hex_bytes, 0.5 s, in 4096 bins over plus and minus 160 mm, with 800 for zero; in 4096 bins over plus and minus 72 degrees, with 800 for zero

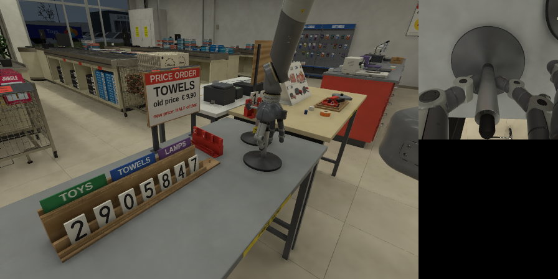R 235 383 780, 0 100 0, 66 0 75, 17, tips 0 -22 175, 30 95 176, 0 18 177, -30 95 176. Base. Camera 1289, 1 43 90, 100 -2 0

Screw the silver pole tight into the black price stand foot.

7ED7EF8007F5805EABFC6800800800800800800800800800800800800800800800
